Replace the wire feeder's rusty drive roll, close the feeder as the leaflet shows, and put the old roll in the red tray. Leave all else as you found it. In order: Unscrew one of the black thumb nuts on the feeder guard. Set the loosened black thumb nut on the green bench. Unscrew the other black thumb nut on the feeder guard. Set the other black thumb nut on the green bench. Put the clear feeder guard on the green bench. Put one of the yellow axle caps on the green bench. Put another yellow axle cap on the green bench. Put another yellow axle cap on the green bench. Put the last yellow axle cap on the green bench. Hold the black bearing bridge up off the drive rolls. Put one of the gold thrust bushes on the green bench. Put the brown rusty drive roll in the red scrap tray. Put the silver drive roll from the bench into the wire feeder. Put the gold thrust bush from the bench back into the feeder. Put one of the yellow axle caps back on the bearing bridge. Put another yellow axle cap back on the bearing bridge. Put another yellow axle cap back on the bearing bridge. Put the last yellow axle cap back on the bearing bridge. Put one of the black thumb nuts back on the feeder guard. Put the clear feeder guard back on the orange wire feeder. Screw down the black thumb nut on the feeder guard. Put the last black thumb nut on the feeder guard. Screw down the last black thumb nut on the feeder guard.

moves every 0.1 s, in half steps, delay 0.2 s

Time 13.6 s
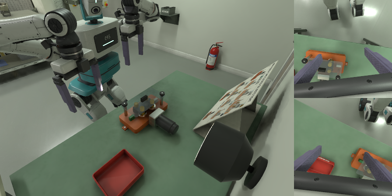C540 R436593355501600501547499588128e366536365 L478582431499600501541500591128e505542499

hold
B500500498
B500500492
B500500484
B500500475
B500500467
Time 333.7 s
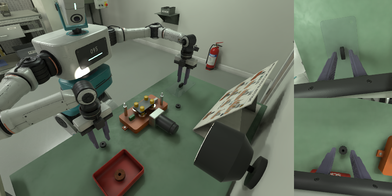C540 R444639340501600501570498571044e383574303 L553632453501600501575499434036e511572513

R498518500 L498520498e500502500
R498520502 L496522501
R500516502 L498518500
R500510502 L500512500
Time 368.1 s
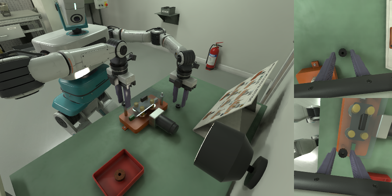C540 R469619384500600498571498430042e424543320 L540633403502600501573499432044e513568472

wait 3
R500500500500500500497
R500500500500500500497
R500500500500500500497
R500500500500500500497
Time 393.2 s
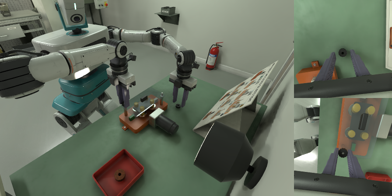C540 R469620384500600498570498428027e424543321 L540633404502600501573499432044e513568472

R500500500500576500500
R500500500500578500500
R500500500500578500500
R500500500500578500500
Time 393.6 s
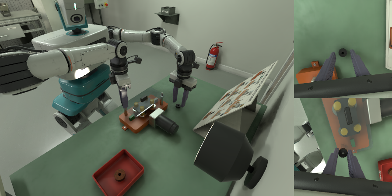C540 R471620383499600498523498403027e423540322 L540633404502600501573499432044e513568472

R500500500500578500500
R500500500500578500500
R500500500500576500500
R500500500500576500500
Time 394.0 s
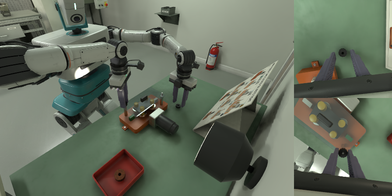C540 R473620382498600499463498407027e422537323 L540633404502600501573499432044e513568472

R500500500500578500500
R500500500500578500500
R500500500500578500500
R500500500500578500500
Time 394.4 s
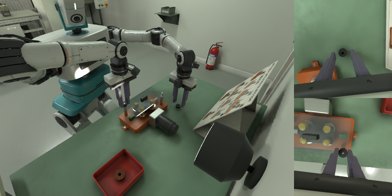C540 R474620379498600500417498444027e421534324 L540633404502600501573499432044e513568472

R500500500500576500500
R502500500500576500500
R502500500500578500500
R500500500500578500500
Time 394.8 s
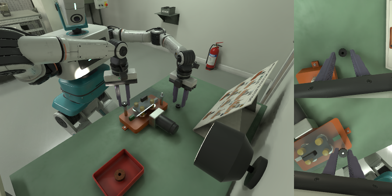C540 R473620377498600501400498500027e420530326 L539633404502600501573499432044e513568472

R500500500500576500500
R500500500500560500500
R500500500500536500500
R500500500500522500500
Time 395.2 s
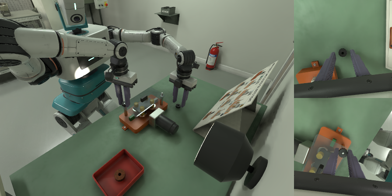C540 R471620376499600502414498552027e419526329 L539633404502600501573499432044e513568472

R500500500500518500500
R500500500500518500500
R500500500500518500500
R500500500500516500500
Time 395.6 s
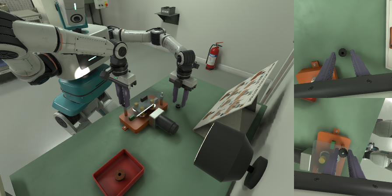C540 R470620375500600502424498565027e418520333 L539633403502600501573499432044e513568472

hold
hold
R500500500500500500515
hold
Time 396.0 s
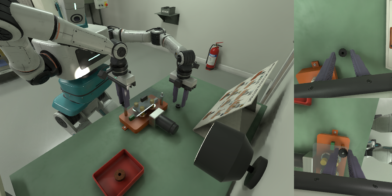C540 R470620375500600503429498570027e416515338 L540633403502600501573499432044e513568472

hold
hold
hold
hold
hold
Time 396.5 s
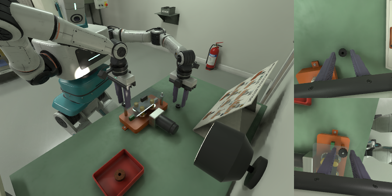C540 R470620375500600503429498570042e416515338 L540633403502600501573499432044e513568472

R500500500500488500500
R500500500500446500500
R500500500500404500500
R500500498500386500500
R500500498500384500500
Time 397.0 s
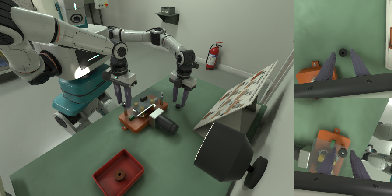C540 R472620376499600502407498537042e417519334 L540633404502600501573499432044e513568472

R500500500500384500500
R500500502500384498500
R500502500500384498500
R500502500500384500500
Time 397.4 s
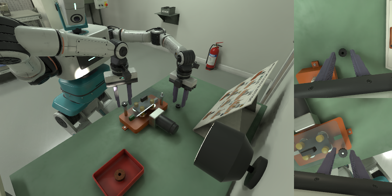C540 R474620379498600500413498450042e420528328 L540633404502600501573499432044e513568472

R500500500500384500500
R500500500500384500500
R500500500500384500500
R502500498500384500500
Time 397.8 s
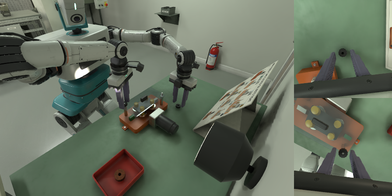C540 R473620382498600499485498401042e422536324 L540633404502600501573499432044e513568472

R500500498500384500500
R500500500500396500500
R500500502500438500500
hold
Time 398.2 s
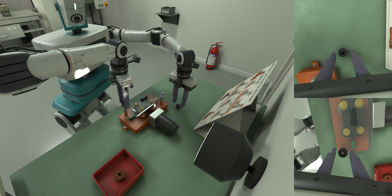C540 R469620383500600498565498424042e424542321 L540633403502600501573499432044e513568472

R500500500500498500500
hold
hold
R500500500500500500497
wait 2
R500500500500500500497
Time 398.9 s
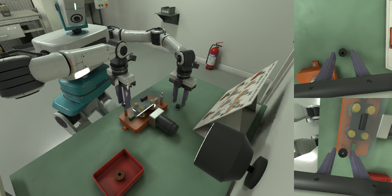C540 R469620383500600498571498430042e424543321 L540633404502600501573499432044e513568472

R500500500500500500497
R500500500500500500497
R500500500500500500497
R500500500500500500497
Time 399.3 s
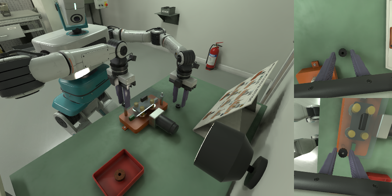C540 R469620383500600498571498430034e424543321 L540633403502600501573499432044e513568472

R500500500500500500497
R500500500500500500497
R500500500500500500497
R500500500500500500497
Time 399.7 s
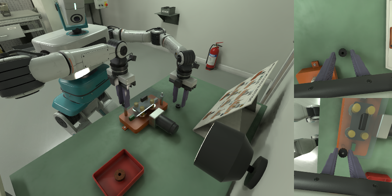C540 R469620383500600498571498430028e424543321 L540633403502600501573499432044e513568472

R500500500500500500497
hold
hold
hold
R500500500500500500497
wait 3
R500500500500508500500
R500500500500538500500
R500500500500566500500
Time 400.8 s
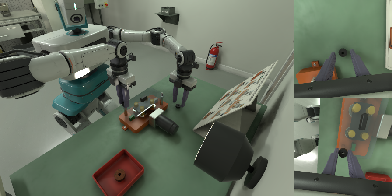C540 R469620383500600498571498429027e424543321 L540633404502600501573499432044e513568472

R500500500500576500500
R500500500500576500500
R500500500500576500500
R500500500500578500500
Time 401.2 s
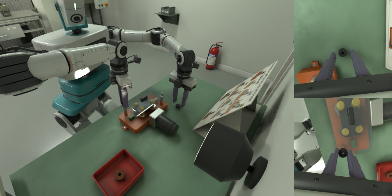C540 R471620383499600498530498405027e423540322 L540633404502600501573499432044e513568472

R500500500500578500500
R500500500500578500500
R500500500500578500500
R500500500500576500500
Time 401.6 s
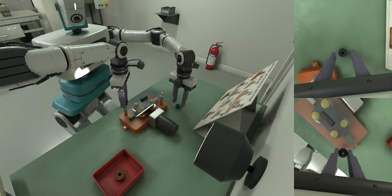C540 R473620382498600499471498404027e422537323 L540633404502600501573499432044e513568472

R500500500500576500500
R500500500500578500500
R500500500500578500500
R500500500500578500500
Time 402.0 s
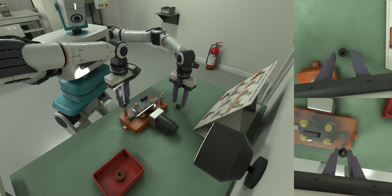C540 R474620380498600500422498437027e421534324 L540633404502600501573499432044e513568472

R500500500500576500500
R500500500500576500500
R500500500500578500500
R500500500500578500500
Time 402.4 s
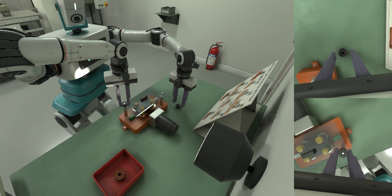C540 R473620377498600501400498492027e420530326 L539633404502600501573499432044e513568472

R500500500500576500500
R500500500500560500500
R500500500500536500500
R500500500500522500500
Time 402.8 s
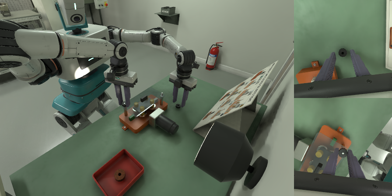C540 R471620376499600502412498548027e419526329 L540633403502600501573499432044e513568472

R500500500500518500500
R500500500500518500500
R500500500500516500500
R500500500500516500500
